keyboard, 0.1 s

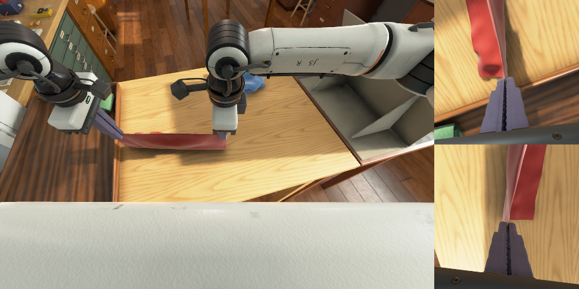R 16 398 265, 0 99 10, 1 -10 99, 2. L -291 399 267, 0 99 10, -1 10 -99, 2. Base. Head 0 60. Camera 507, 0 87 50, 100 0 0

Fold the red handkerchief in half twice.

R> d1 f8 s8 i1 x1 L> f9 s7 i1 x2
